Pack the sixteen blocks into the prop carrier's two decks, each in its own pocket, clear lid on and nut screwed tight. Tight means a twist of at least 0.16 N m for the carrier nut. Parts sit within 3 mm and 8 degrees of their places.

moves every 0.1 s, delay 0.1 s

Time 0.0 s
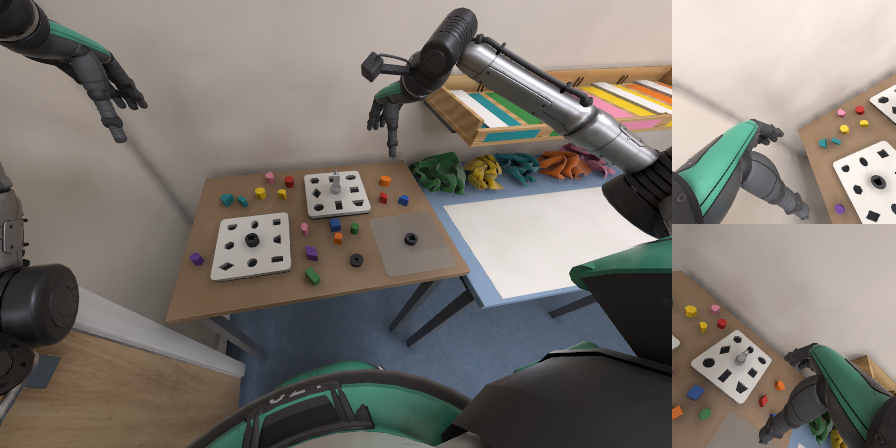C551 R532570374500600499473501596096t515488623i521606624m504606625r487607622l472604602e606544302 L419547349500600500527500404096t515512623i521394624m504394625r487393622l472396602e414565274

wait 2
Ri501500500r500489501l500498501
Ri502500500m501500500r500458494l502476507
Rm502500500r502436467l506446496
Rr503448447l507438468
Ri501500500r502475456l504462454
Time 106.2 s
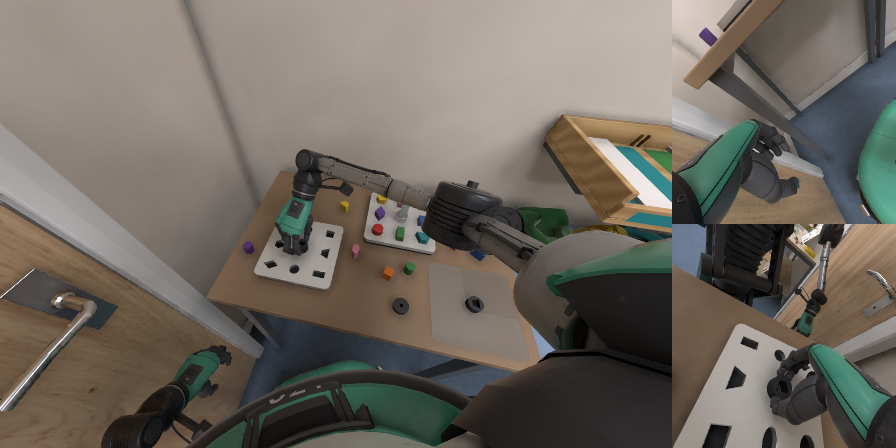C551 R483629339501600499454499411029t515526624i524570625m506571625r490540565l479539559e555568314 L432678270500600500479500402040t515481625i521426625m504426625r488425622l473423609e423585176

Rr500500497
Rt505538483r500500497l501500498
Rt505539482m500478491l501500498
Ri498478493r500500497l500500498
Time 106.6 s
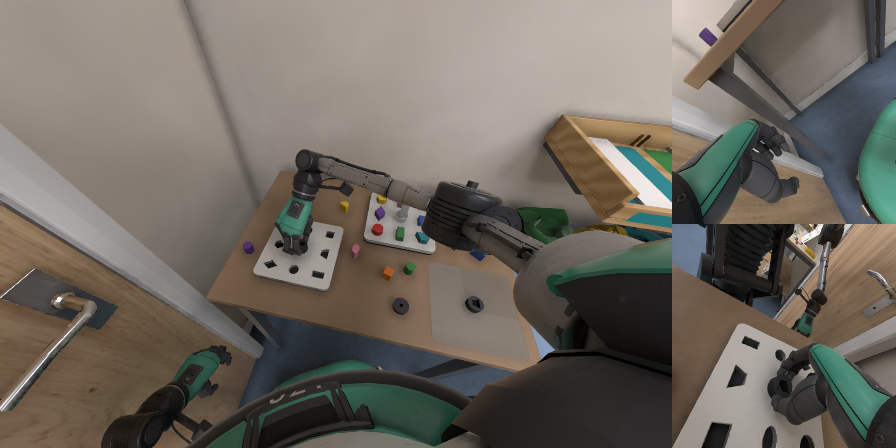C551 R483629339501600499454499411027t515528624i523569625m505570625r490540561l479540556e555568314 L432678270500600500479500402040t515481625i521426625m504426625r488425622l473423609e423585176

R500496500t504536484i498481494m500480492l500500498
R501486500501501500500t504531488i498483496m500483494r500501497l500500498
R503475501501503500500t502523492i498488497m500487496r500501497l500501498
R508469503500509500500t502522493l500501498
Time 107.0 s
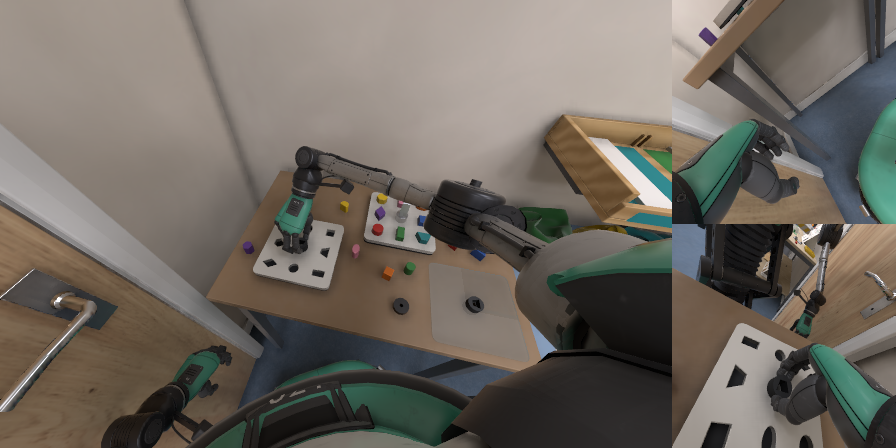C551 R483626339501600499453500412027t515527624i524569625m506570625r490540558l479540553e556568314 L432678270500600500479500402040t515481625i521426625m504426625r488425622l473423609e423585175

R512467505499515500500r499501498e528491503
R514471506500518500500t502521494i499489497l500501499e531492501
R515476506500519500500e530495497
R515481505500519500500t502524492i499488497r500502500e529496495
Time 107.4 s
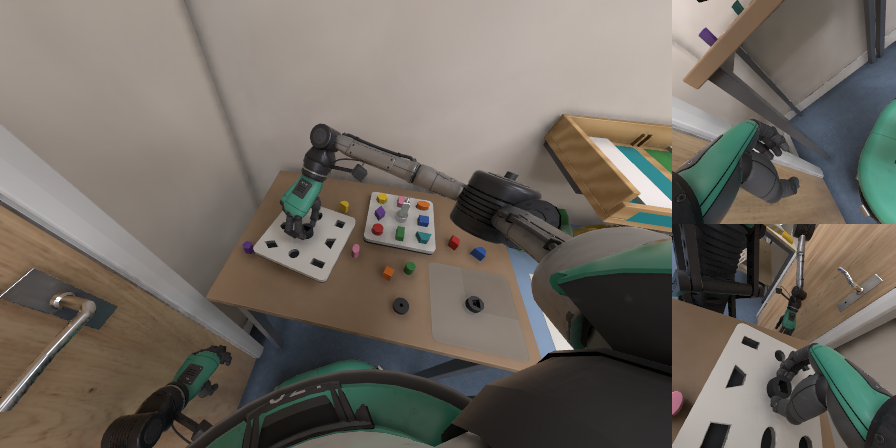C551 R488613341501600500435500424028t515526624i524569625m506569625r490541556l478541551e567565315 L432677270500600500479500402040t515481625i521426625m504426625r488425622l473423609e423585175

R515484505500519501500t502526491i498488497m500487495e528496495
R515486506500519501500t502528490i498487496m500486494r500502500
R515486506500519500500t502530489i498486496m500484494
R515487506499519500500t502531488i498485495
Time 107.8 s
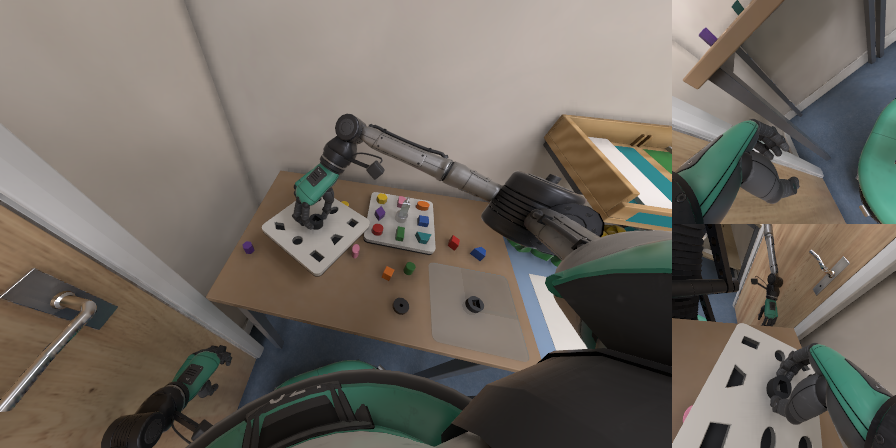C551 R495607344501600500416500446027t516526624i524569625m506569625r490543556l478541551e579563312 L432678270500600500479500402040t515481625i521426625m504426625r488425622l473423609e423585175

R515488506500518500500
R515488505500518500500
R515489505500519500500t503530489i497486496m499484494
R516490505500519500500t503528489i497487496m499485494
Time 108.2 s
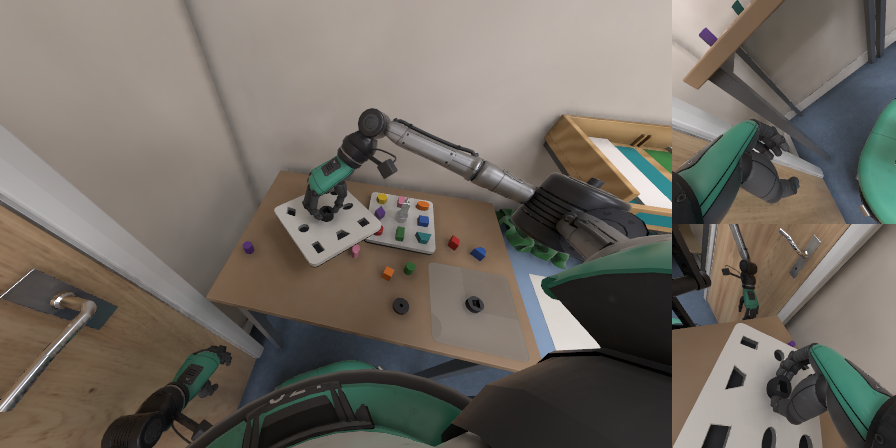C551 R501603346501600499404500471027t515527624i524568625m507570625r490543556l478541551e589561309 L432678270500600500479500402040t515481625i521426625m504426625r488425622l473423609e423585175

R516490505500518500500t503527490
R515490506500518500500t502526491i498488497m499486495
R515491506500519500500
R515492505500519500500
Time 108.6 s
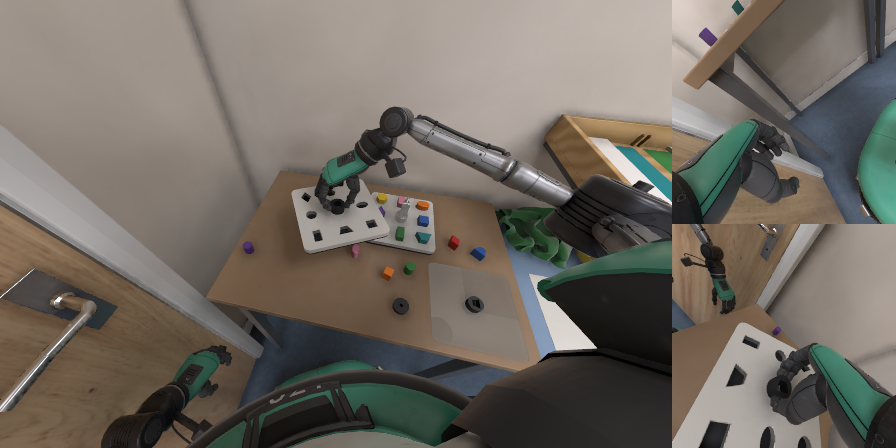C551 R508599349501600499400501499027t516527624i523569625m506569625r490543556l478541551e598558304 L432678270500600500479500402040t515481625i521426625m504426625r488425622l473423609e423585175

R515492505501519500500
R515492505501519500500e517489489
R515492505500518500500e516487490
R515492506500518500500
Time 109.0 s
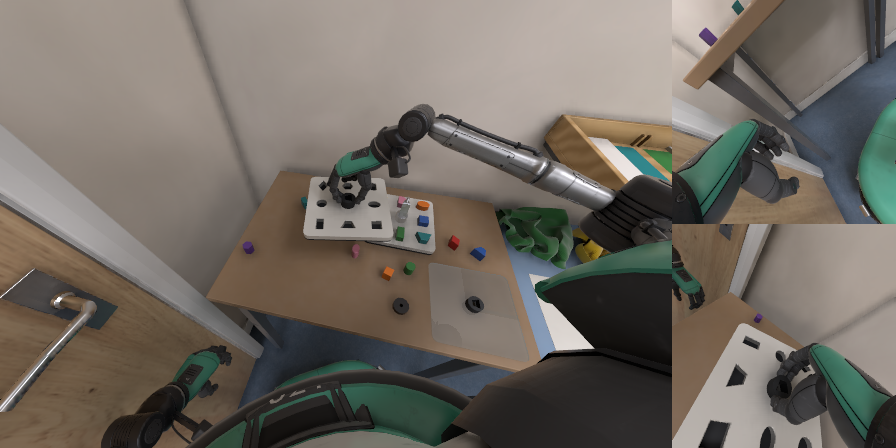C551 R514597351501600499404501528027t516527624i523569625m505570625r490543556l478541551e606555299 L432678270500600500479500402040t515481625i521426625m504426625r488425622l473423609e423585176

R515493506500519500500t501525492
R515494505500519500500
R515494505500518500500
R515493505500518500500
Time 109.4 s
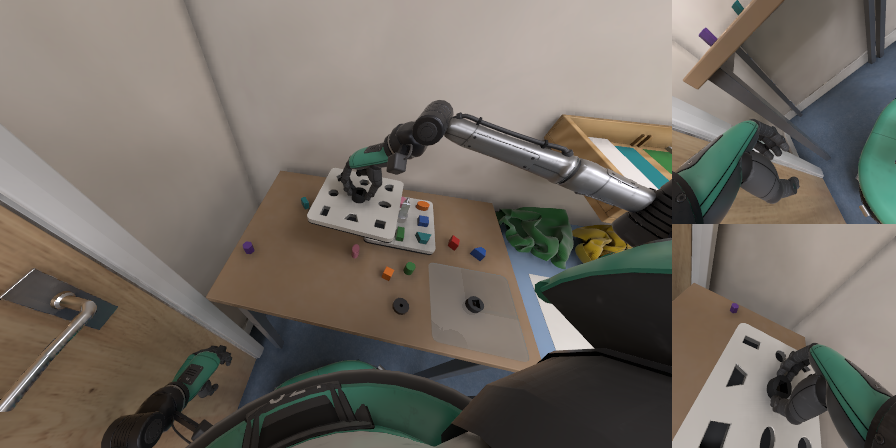C551 R521594354500600499416501554027t515526624i523569625m505569625r490543556l478541551e611550295 L432678270500600500479500402040t515481625i521426625m504426625r488425622l473423609e423585175

R515493505500519500500
R515494505500519500500
R515495505500519499500
R515496505500519499500
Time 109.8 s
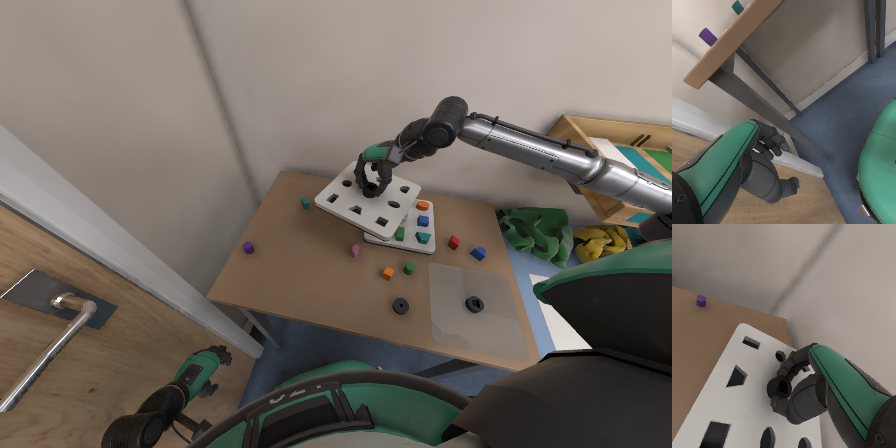C551 R527592356500600499434501575027t515526624i523569625m505569625r490543556l478541551e614548292 L432678270500600500479500402040t515481625i521426625m504426625r488425622l473423609e423585176

R515496505501519500500
R515495505500518500500
R515495505500518500500
R515496505500519500500
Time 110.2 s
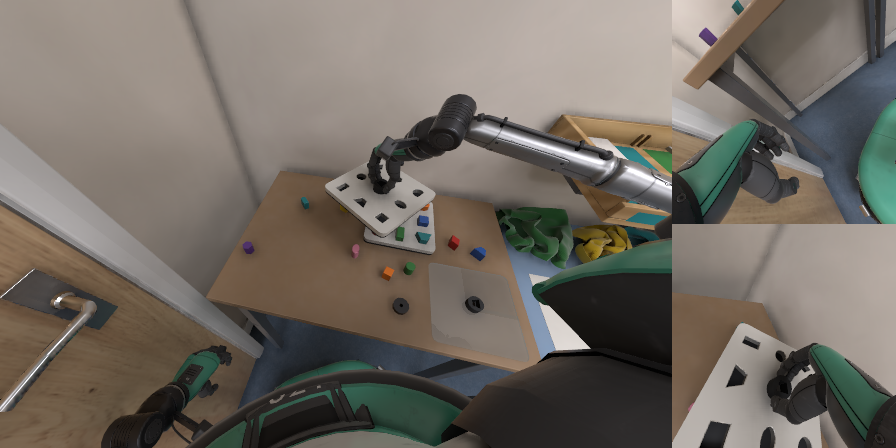C551 R534591359500600499458501591027t515526624i523569625m505569625r490543556l478541551e616546290 L432678270500600500479500402040t515481625i521426625m504426625r488425622l473423609e423585176

R515497505500519499500
R515497505500519499500
R515498505500519500500
R515499505500518500500t500525492i499488497m501487495
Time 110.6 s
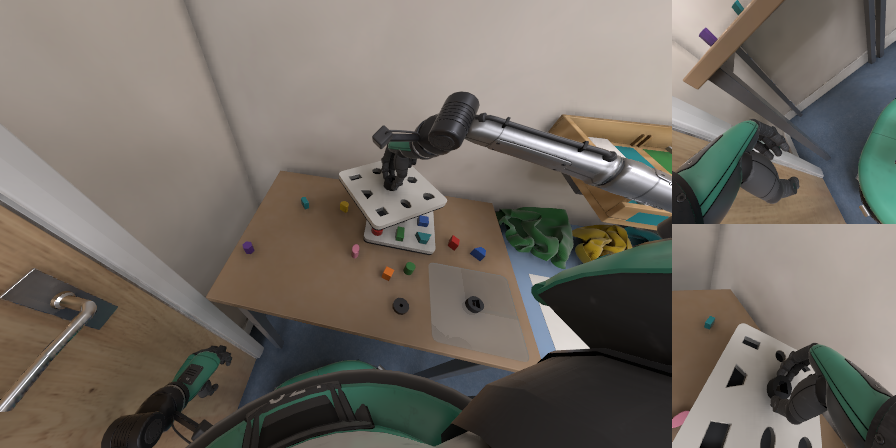C551 R541591361500600499486501599027t515526624i523569625m505569625r490543556l478541551e616546290 L432678270500600500479500402040t515481625i521426625m504426625r488425622l473423609e423585175

R515499505500518499500
R515499505500519499500
R515500505501519500500
R514502505501519500500t502524492i498490497
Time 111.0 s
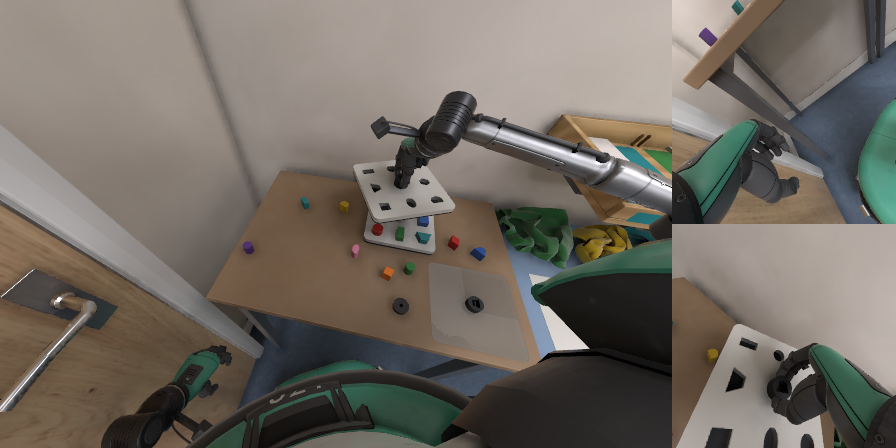C551 R547591363500600499514501599028t513526624i524568625m507570625r490543556l478541551e616547290 L432678270500600500479500402040t515481625i521426625m504426625r488425622l473423609e423585175

R515504505500519500500t503523492m499487495
R514506505499517499500t503523493m499488495
R512509504500515499500t503525492m500487495e495503505
R509514503500511500500t503529490i498487496m500485494
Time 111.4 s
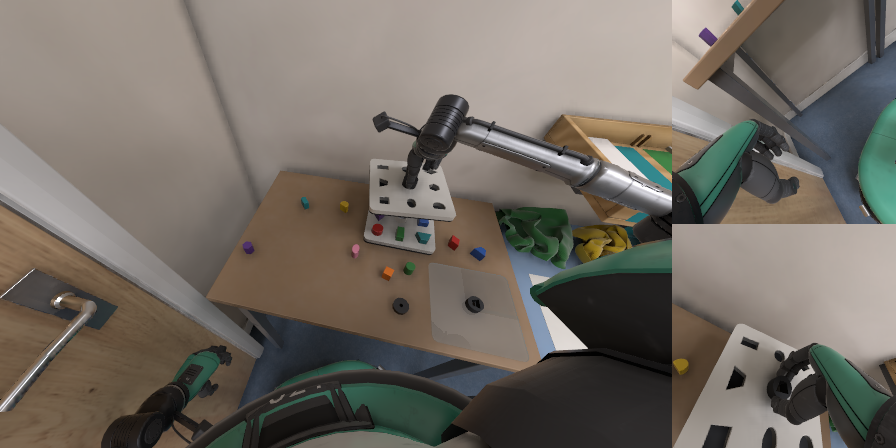C551 R554594365500600499540501592028t514526624i524568625m506569625r490543556l478541551e614549292 L432678270500600500479500402040t515481625i521426625m504426625r488425622l473423609e423585176

R505516501500506500500t503530489i498486496m500484494
R502511500
hold
hold
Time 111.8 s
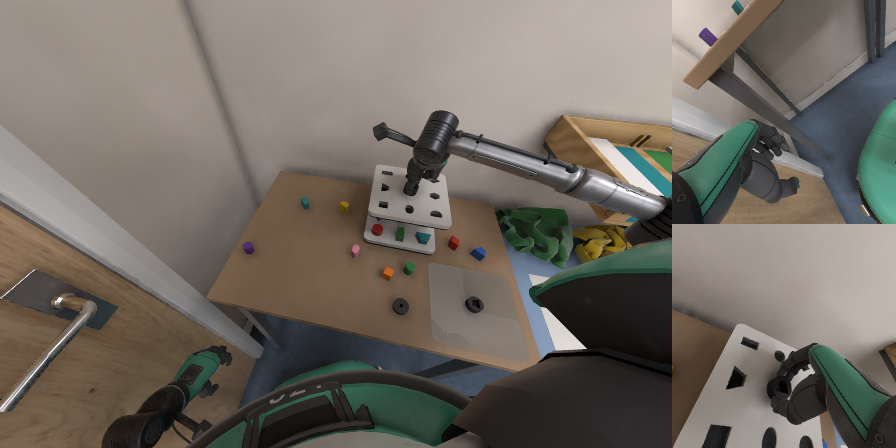C551 R556600366500600499547501588027t515526624i524568625m506569625r490543556l478541551e613551293 L432678270500600500479500402040t515481625i521426625m504426625r488425622l473423609e423585176

hold
Rt503529490m500485494
Rt503527490i499488496
R500498500500501500500t503526491i499488497m500486494
Ri498489497
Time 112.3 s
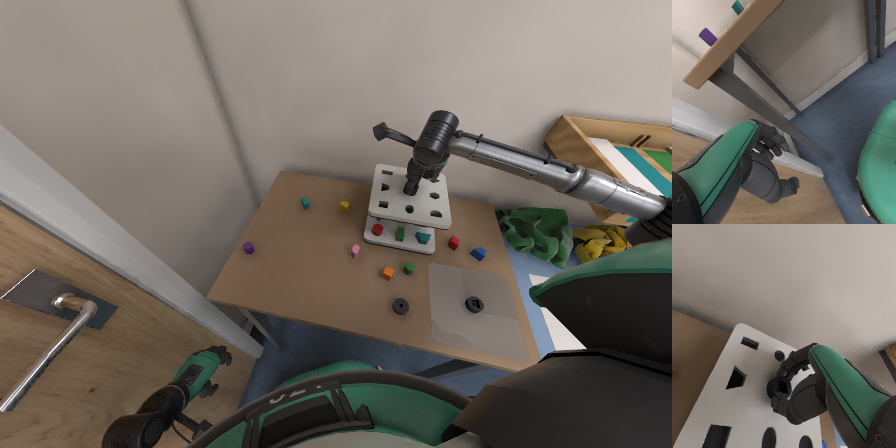C551 R556600366500600499547500588027t515526624i524568625m507569625r490543556l478541551e613551293 L432678270500600500479500402040t515481625i521426625m504426625r488425622l473423609e423585176

Rt502525492i498489497m499487495
R500498499
hold
R501500499
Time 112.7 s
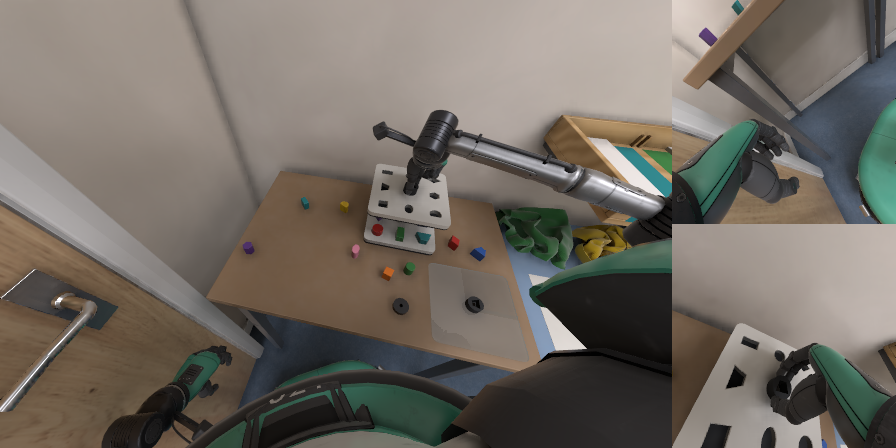C551 R556600366500600499548501588028t515526624i524568625m506569625r490543556l478541551e613551293 L432678270500600500479500402040t515481625i521426625m504426625r488425622l473423609e423585176

R501502499500501499500
R501505500
R500507500500501499500
R500508499
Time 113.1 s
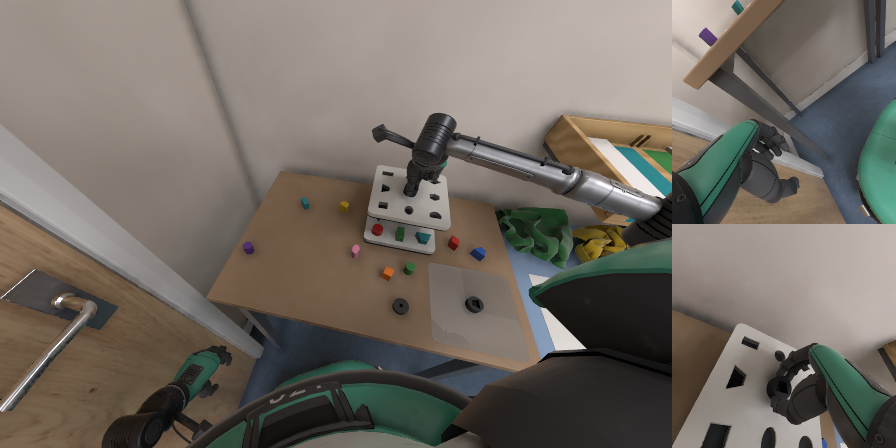C551 R556601366501600499549500587027t515526624i524568625m506569625r490543556l478541551e613551293 L432678270500600500479500402040t515481625i521426625m504426625r488425622l473423609e423585176

R500508499
R500507499
R500506500
R500507500
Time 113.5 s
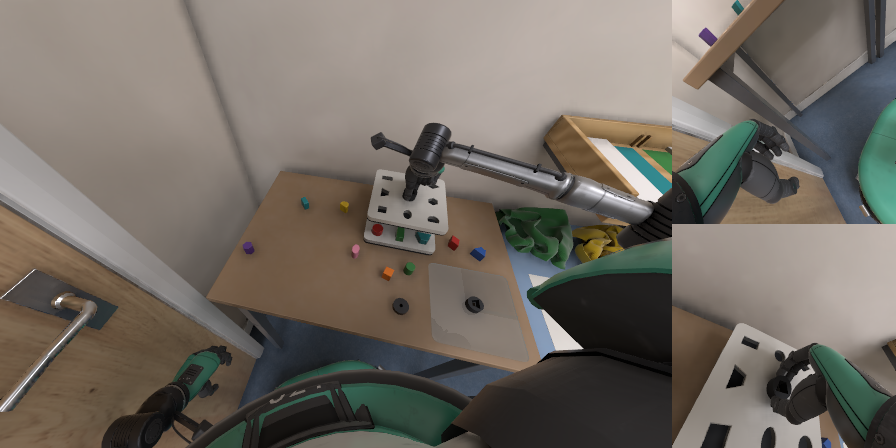C551 R556605366502600499549500587027t515526624i524568625m506569625r490543556l478541551e612553293 L432678270500600500479500402040t515481625i521426625m504426625r488425622l473423609e423585176

R500509500
R500513499
R500515499
R500516500
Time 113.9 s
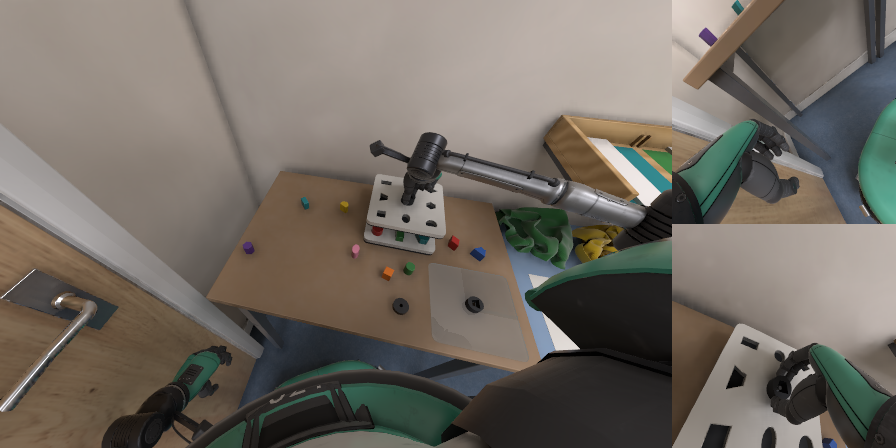C551 R556610366502600499549500587028t515526624i524568625m506569625r490543556l478541551e612554293 L432678270500600500479500402040t515481625i521426625m504426625r488425622l473423609e423585176

R500516500
R500514499
R500509499500500500500
R499505500
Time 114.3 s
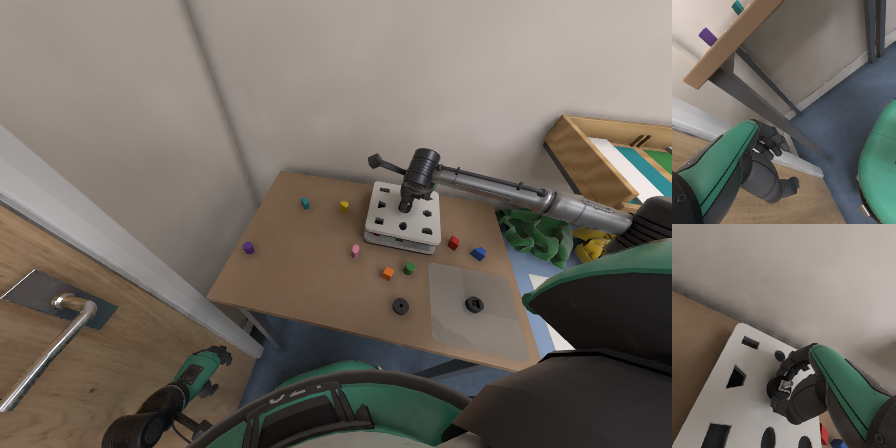C551 R556618366502600499549500587028t515526624i524568625m506569625r490543556l478541551e611556292 L432678270500600500479500402040t515481625i521426625m504426625r488425622l473423609e423585176

R500502500
hold
hold
Rt503525492
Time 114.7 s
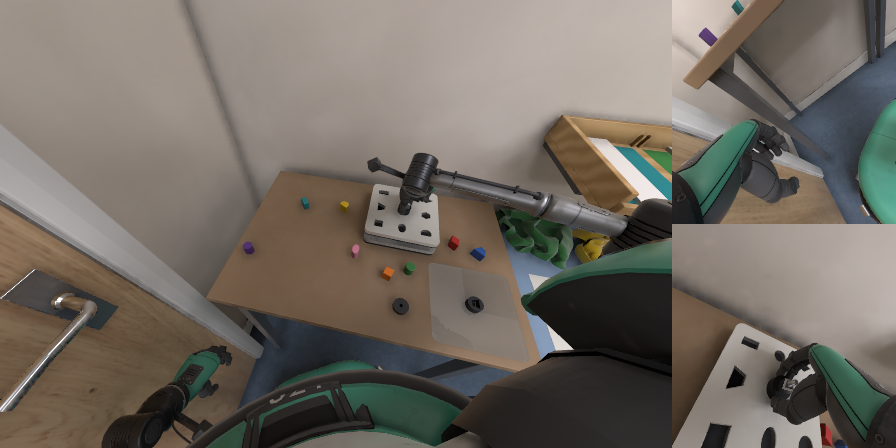C551 R556619366501600499549500587027t515526624i524568625m506569625r490543556l478541551e611557292 L432678270500600500479500402040t515481625i521426625m504426625r488425622l473423609e423585176

hold
hold
R500500500500501500500t501513497i499494499m500493498
Rt499500500i500499500m500500501
Rt500499500i500501500m500501500
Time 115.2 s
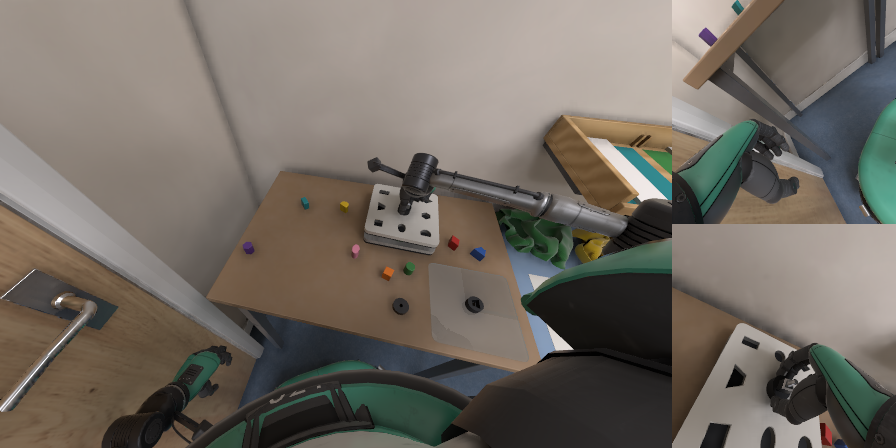C551 R556619366501600499550500587028t515526624i524568625m506569625r490543556l478541551e611557292 L432678270500600500479500402040t515481625i521426625m504426625r488425622l473423609e423585176

R499500499500499500500t500499500i500502500m500502500
Rt500499500i500502500m500502500
Rt500498500i500503500m500502500
Rt500494500i500505500m500505500r500498503l500500502
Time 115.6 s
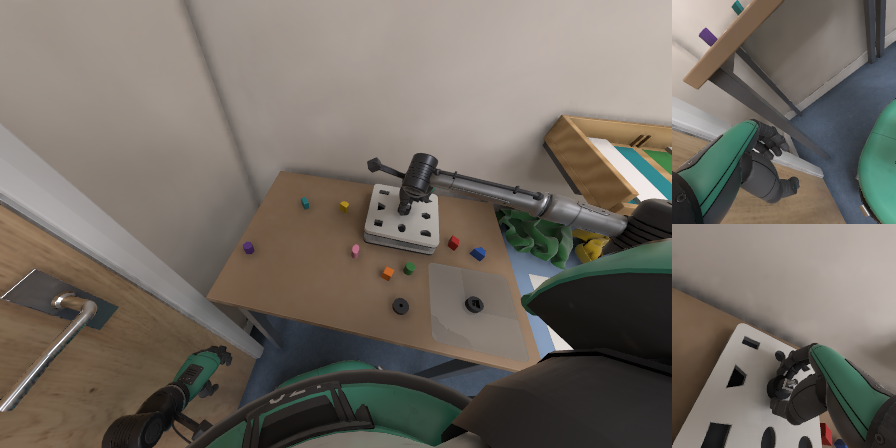C551 R556619366501600499549500587032t515524625i524571625m506572626r490543556l478541551e611557292 L432678270500600500479500402040t515481625i521426625m504426625r488425622l473423609e423585176

R500497500m500505499r500499503l500499503
R500485500i499502500m500503500r500498506l501498506
R500471500t500499500m500499500
R495464499500498500500l500500503e503487503
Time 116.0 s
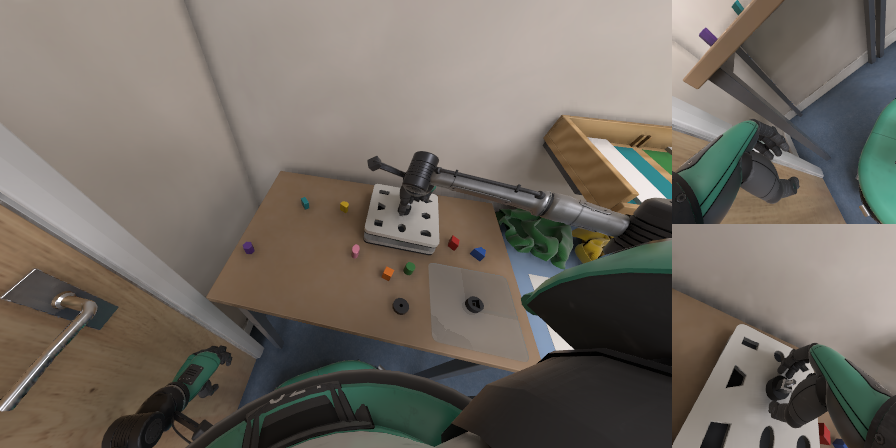C551 R556617366501600499549500587042t515518625i524576625m506577625r490542560l478540554e611556292 L432678270500600500479500402040t515481625i521426625m504426625r488425622l473423609e423585176

R488464497500495500500r500500502l500500502
R472471493499489500500r500500502l500500502
R455481489499483500500r500500502
R446489487500480500500r500500502
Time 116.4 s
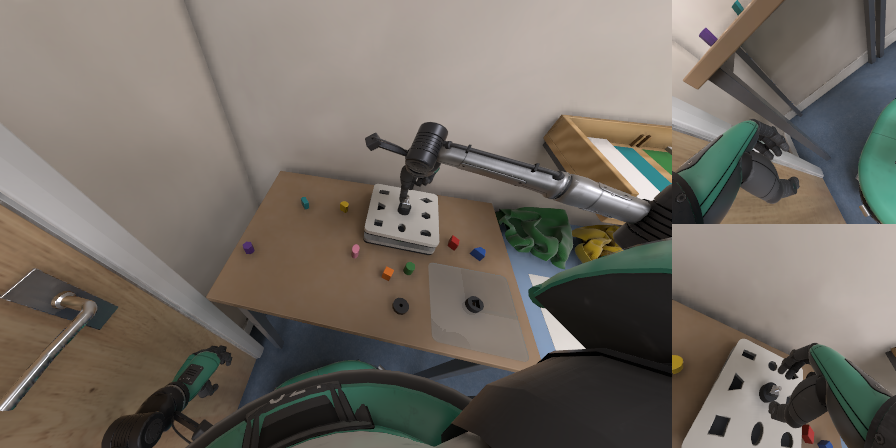C551 R550603365501600499542500591042t515518625i523575625m506575626r490541564l478539558e611553294 L432678270500600500479500402040t515481625i521426625m504426625r488425622l473423609e423585176

R444495486500479500500
R443498486500478501500r500499501e478510517
R444501486500478501500e476509517
R444503486500479500500
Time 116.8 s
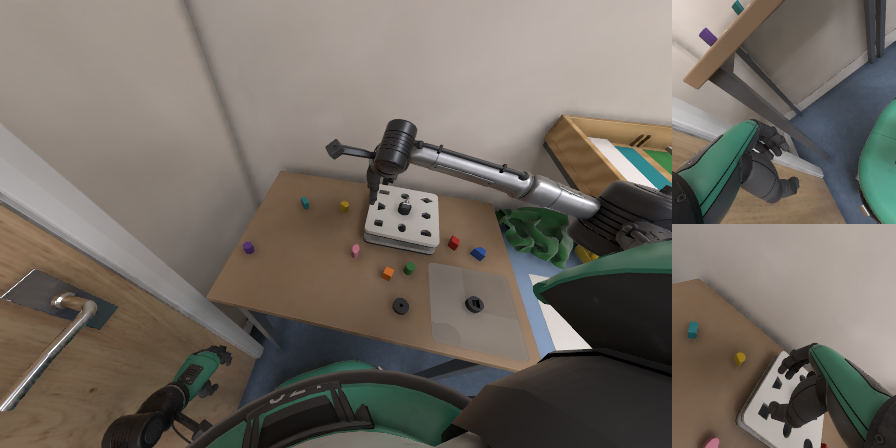C551 R526599359501600499511500599041t515518625i523575625m506575626r490541566l478539559e602557301 L432678270500600500479500402040t515481625i521426625m504426625r488425622l473423609e423585176

R444504486500479501500
R444506486500478501500
R444507486500478501500
R445508486500479501500e467507512
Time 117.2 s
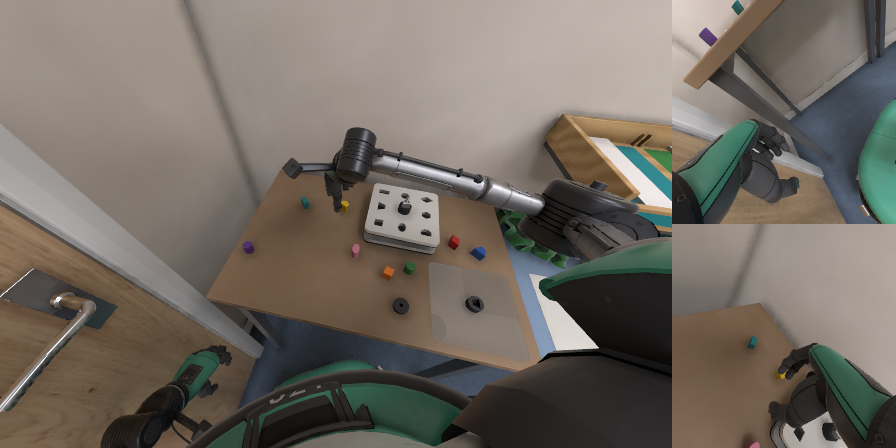C551 R502601353501600500479501598041t515518625i523575625m506575626r490540566l478539559e590563308 L432677270500600500479500402040t515481625i521426625m504426625r488425622l473423609e423585175

R445510486500479501500e467505510
R445511486500479501500e465506508
R446513486500479501500e464507506
R446515486500479501500e463506505
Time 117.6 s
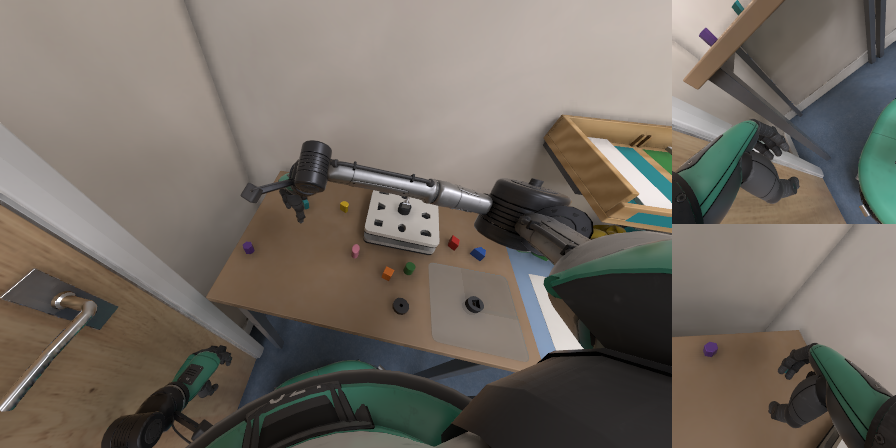C551 R478605347501600500449501586041t515518625i523575625m506575626r490540566l478539559e574566313 L432678270500600500479500402040t515481625i521426625m504426625r488425622l473423609e423585176

R447518487500480501500
R450522487500481501500
R454525489500482501500
R468527492500487501500
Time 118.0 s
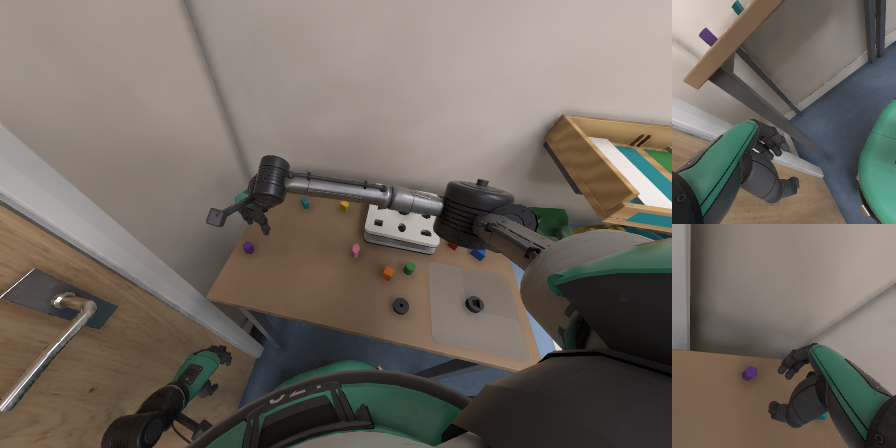C551 R455613341501600499425501567041t515518625i523575625m506575626r490540566l478539559e558568314 L432678270500600500479500402040t515481625i521426625m504426625r488425622l473423609e423585176

R483525496500493501500
R495517498
hold
R501501501
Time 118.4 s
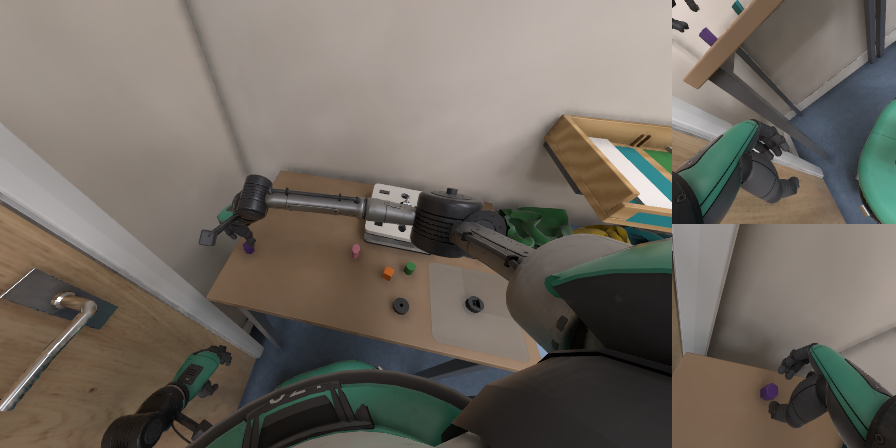C551 R445623338501600499417502556041t515518625i523575625m506575626r490540566l478539559e550571312 L432678270500600500479500402040t515481625i521426625m504426625r488425622l473423609e423585176

hold
hold
hold
hold
R500505501
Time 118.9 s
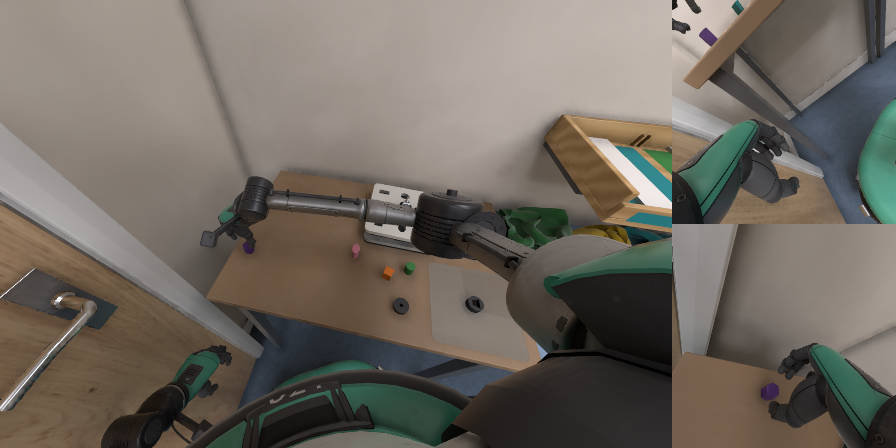C551 R445623338501600499417501556041t515518625i523575625m506575626r490540566l478539559e550571312 L432678270500600500479500402040t515481625i521426625m504426625r488425622l473423609e423585176

R499510502500501500500
R499514502
R499515501
R500513500
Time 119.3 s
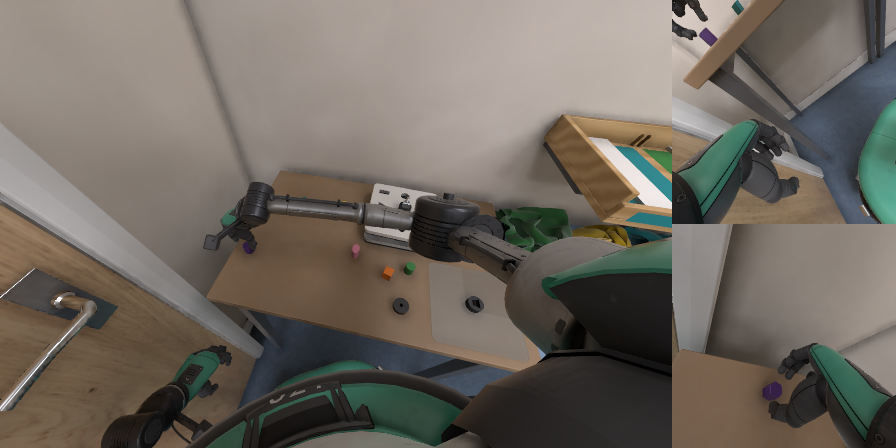C551 R445628339501600499418501557041t515518625i523575625m506575626r490540566l478539559e549573311 L432678270500600500479500402040t515481625i521426625m504426625r488425622l473423609e423585176

R500509500
R500504500
R500502500
hold
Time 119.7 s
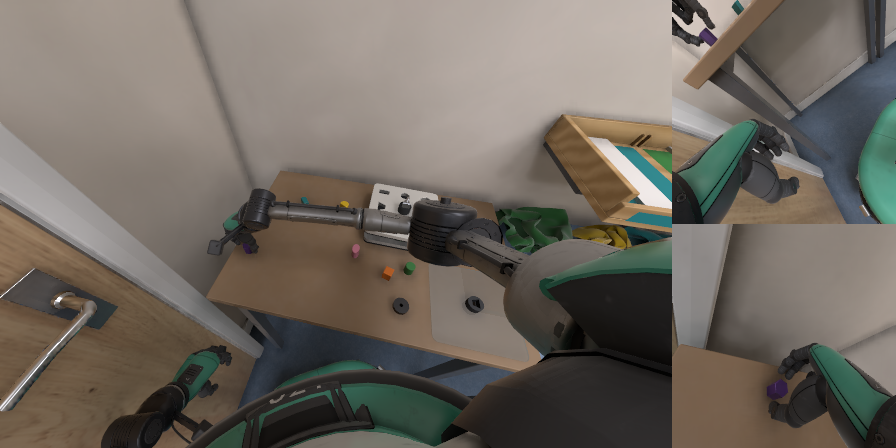C551 R445631339501600499418501557041t515518625i523575625m506575626r490540566l478539559e548574310 L432678270500600500479500402040t515481625i521426625m504426625r488425622l473423609e423585176

hold
hold
R500499499500501500500t500506500i500495500m500494500
Rt500512500i500489500m500488500
Rt500512500i500488500m500487500
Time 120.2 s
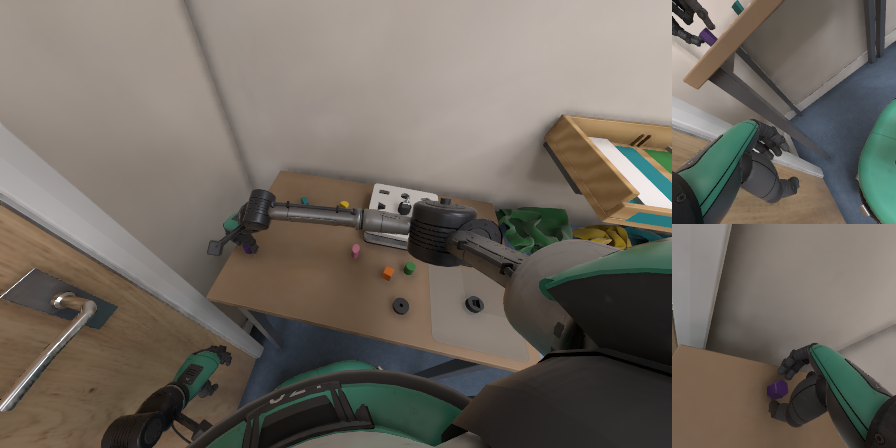C551 R445631339501600499418501558036t515521625i523573625m506572626r490540566l478539559e548574310 L432678270500600500479500402040t515481625i521426625m504426625r488425622l473423609e423585176

Rt500504499i500498500m500497499
Rt502518494i499491497m500491496r500500498l501500499
Rt504533486i498484494m499484492r500500497l501500497
Rt505541479i497478492m499478490
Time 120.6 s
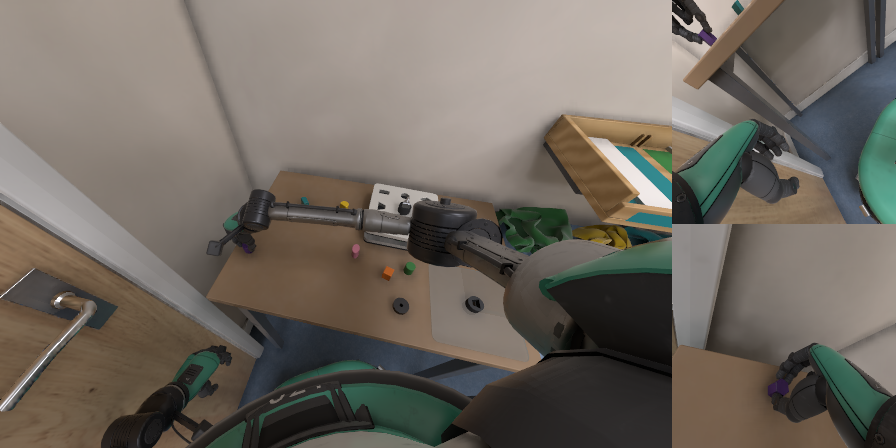C551 R445631339501600499418501558017t516531623i523564625m506564625r490540565l479539559e548574310 L432678270500600500479500402040t515481625i521426625m504426625r488425622l473423609e423585176

Rt503535483i498483494m499480490r500500497
R501499500t502527488i498488495m501482492r500500497l501500498
R502496501500499500500t501524490i498488496m502483493l500500498e503495503
R506484502i498489496r500500497l500500498e508491507
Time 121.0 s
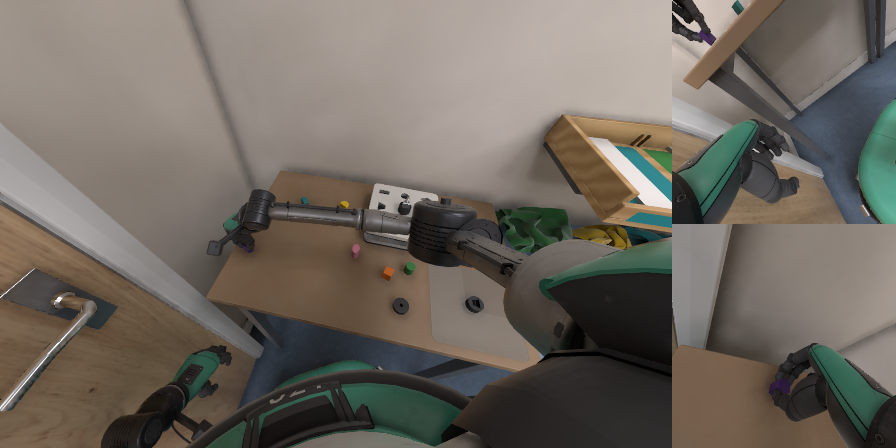C551 R445631339501600499418501558013t517534623i524561624m504564625r490540561l479540555e548574310 L432678270500600500479500402040t515481625i521426625m504426625r488425622l473423609e423585176

R513471503500499500500t500522491i498491497m500484493l500500498
R529466505500498500500t500520492m499485493r500501497l500501498
R543465508500496500500t500521492m499485493l500501498
R553469509499496500500t500523490i498490496m500484492
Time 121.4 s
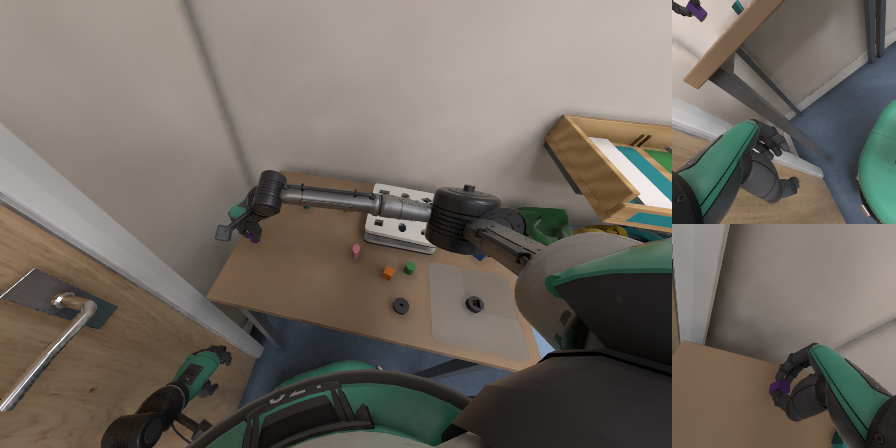C551 R454619341500600500417500555013t516534623i523561624m505564625r490540558l479540553e556570313 L433678270500600500479500402040t515481625i521426625m504426625r488425622l473423609e423585176

R556474509499496500500t501526489i498488496m500482492r500501499l500501499
R557478510499495500500i498489496l500501499e553481495
R558479511500495500500m500482491
R559481511500495500500t500526489m500482491r499501499
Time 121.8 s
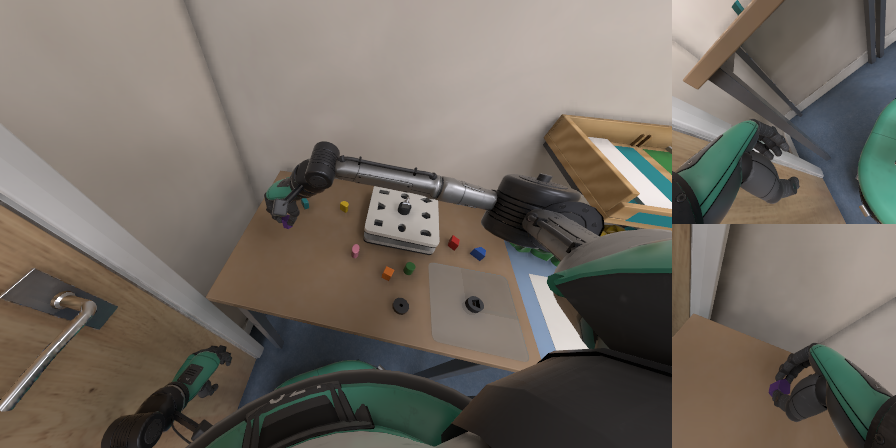C551 R477608345500600500413500550013t516534623i523561624m505564625r490541557l478541551e579564312 L432678270500600500479500402040t515481625i521426625m504426625r488425622l473423609e423585176

R559484510499495500500
R560485511499495499500t500525490i499490497r500501499
R560487511499495499500
R560489511499495500500
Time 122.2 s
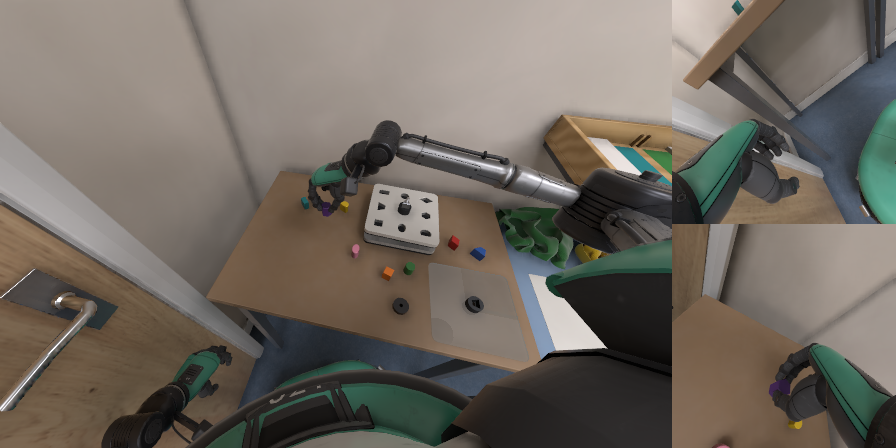C551 R503601349500600500410500543013t516533623i524560624m505564625r490542556l478542551e599555305 L432678270500600500479500402040t515481625i521426625m504426625r488425622l473423609e423585176

R561490511499495500500t500524490i498492497m500483492r500501500
R562491512500495500500t500523491m500484492
R562494512500495500500t499522491i498493497
R562497512499495499500
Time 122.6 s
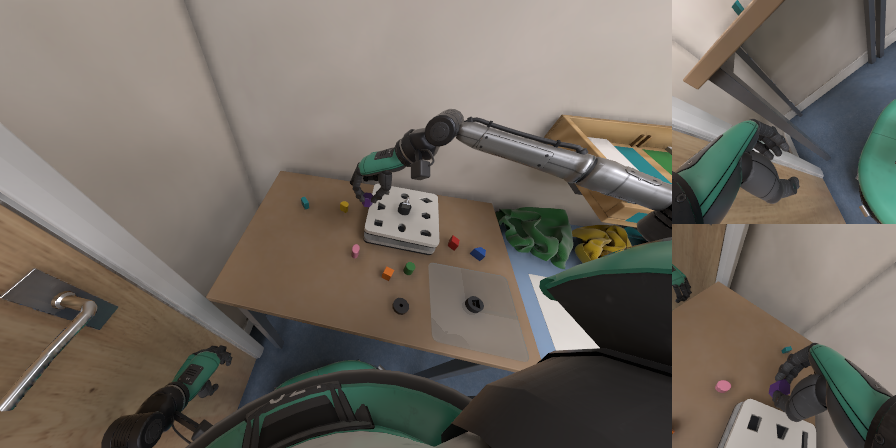C551 R529598354499600500407500536014t515533623i523560624m506564625r490543556l478542551e614547293 L432678270500600500479500402040t515481625i521426625m504426625r488425622l473423609e423585176

R561500512499496499500m500484493
R561504512500496500500t501524490m500483492
R560510511500495500500t501522492i499494498m499484493
R555519510500495499500t500516495i499497499m499487494
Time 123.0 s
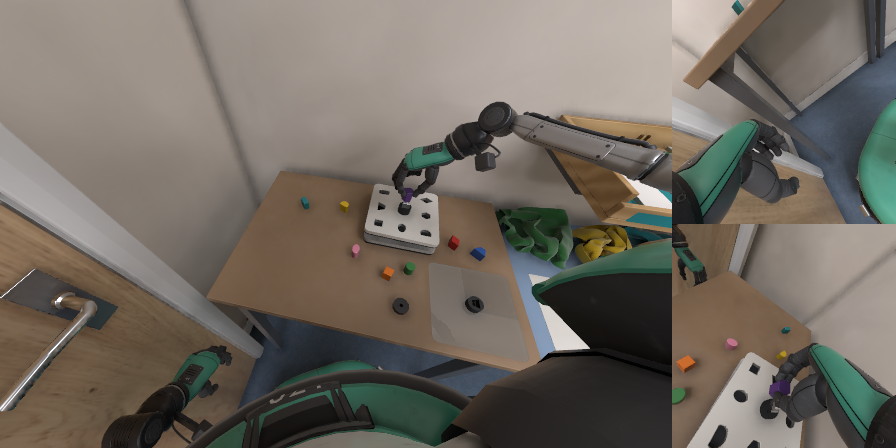C551 R555598358499600499404499529014t514533623i523560624m507564625r490543556l478542551e621540284 L432678270500600500479500402040t515481625i521426625m504426625r488425622l473423609e423585176

R547528508500496499500
R531532505t500517494
R514530502500499499500m500487494
R504519501t501519493i500496498m500486493
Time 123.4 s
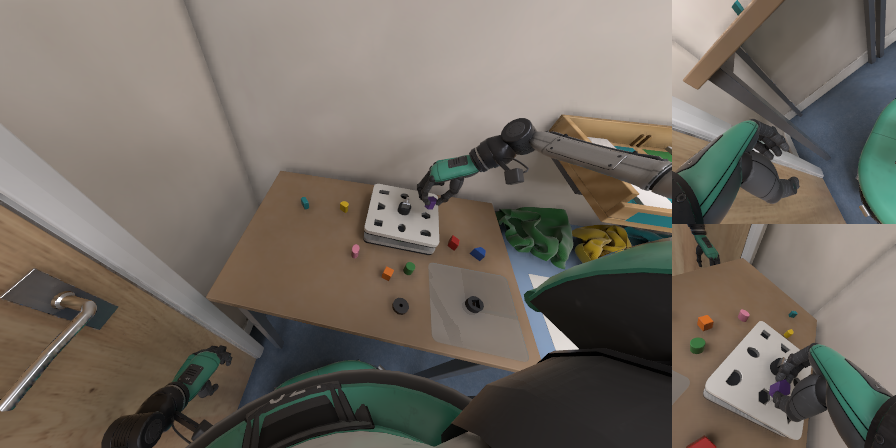C551 R572610361499600499403499525014t514532623i523560624m506564625r490543556l478542551e622541282 L432678270500600500479500402040t515481625i521426625m504426625r488425622l473423609e423585176

R500507500t501521492i499494498m500485493
Rt501523491m500484493
Rt501524490i499493498m499483492
hold
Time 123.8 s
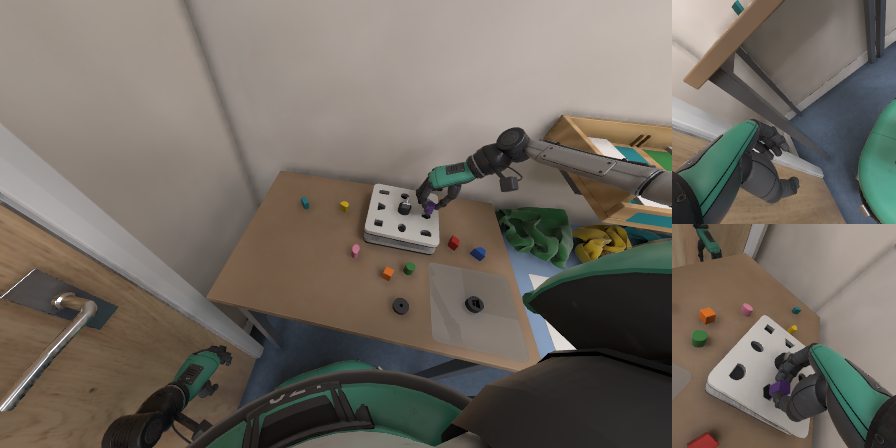C551 R572614361500600499403500524014t514533623i523560624m507564625r490543556l478542551e621542283 L432678270500600500479500402040t515481625i521426625m504426625r488425622l473423609e423585176

hold
hold
R500500500500496501500t501522492i498494498
R500500499500492501500
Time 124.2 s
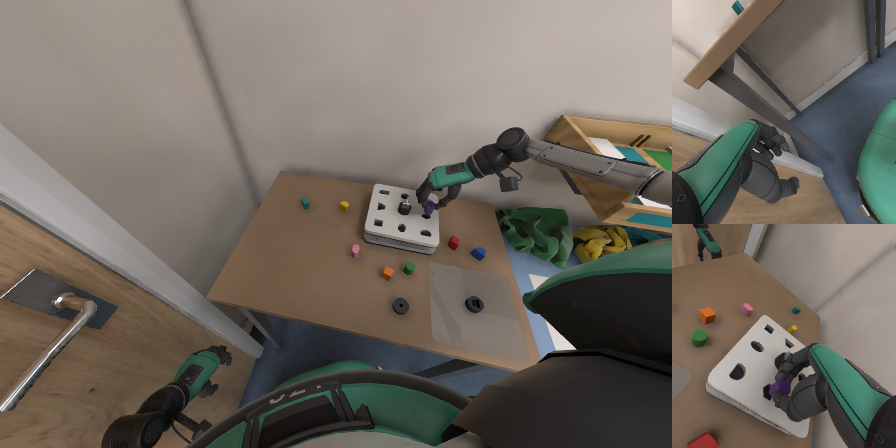C551 R572614361500600499403500524014t514533623i524560624m506564625r490543556l478542551e621542283 L432678270500600500479500402040t515481625i521426625m504426625r488425622l473423609e423585176

R500500499501490501500t501520493i499495498m500484493
R500499499501490501500
R501499499501491501500t501519493m500485493e497501506
R500499499501492501500i499496499
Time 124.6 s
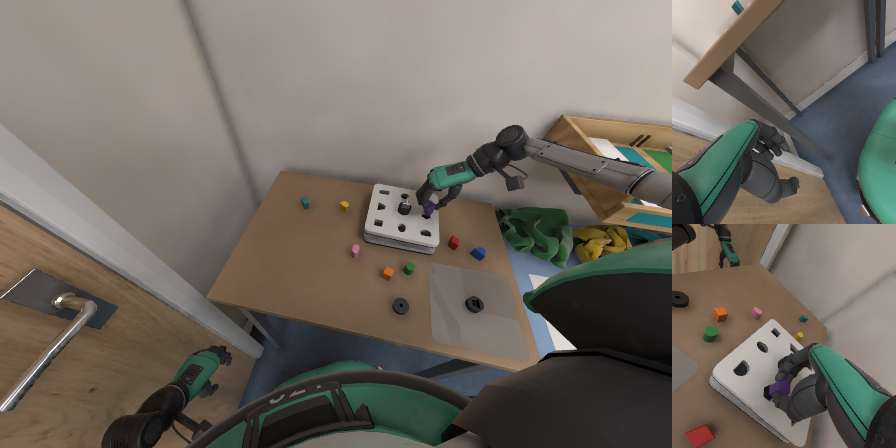C551 R572614361498600500400498510014t514533624i523559624m506564625r490543556l478542551e620544284 L432678270500600500479500402040t515481625i521426625m504426625r488425622l473423609e423585176

R500500499500495501500
hold
hold
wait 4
R500503500500499500500
